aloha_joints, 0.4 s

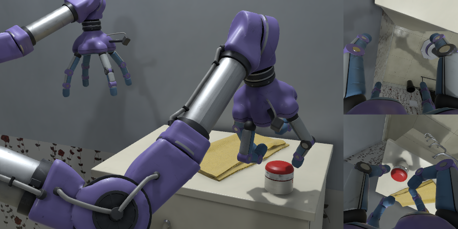R joints 41 42 84 88 -135 -36, 668 -576 93, 33 -6 -94, 17 99 0, 81, tips 0 -52 179, 34 0 132, 0 48 179, -34 0 132. L joints 81 -14 32 60 -148 146, 772 70 159, 1 -3 -100, -32 -95 2, 195, tips 0 110 179, 110 0 179, 0 -110 179, -110 0 179. Camera -75 -865 404, 77 58 -27, 59 -80 -3
[1.418, -0.251, 0.567, 1.040, -2.590, 2.540, 1.00, 0.000, 0.110, 0.179, 0.110, 0.000, 0.179, 0.000, -0.110, 0.179, -0.110, 0.000, 0.179, 0.714, 0.739, 1.460, 1.535, -2.359, -0.626, 0.41, 0.000, -0.052, 0.179, 0.034, 0.000, 0.132, 0.000, 0.048, 0.179, -0.034, 0.000, 0.132]

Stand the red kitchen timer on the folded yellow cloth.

[1.419, -0.251, 0.565, 1.039, -2.589, 2.539, 1.00, 0.000, 0.110, 0.179, 0.110, 0.000, 0.179, 0.000, -0.110, 0.179, -0.110, 0.000, 0.179, 0.685, 0.715, 1.419, 1.433, -2.245, -0.723, 0.43, 0.000, -0.052, 0.179, 0.034, 0.000, 0.132, 0.000, 0.052, 0.179, -0.035, -0.001, 0.132]
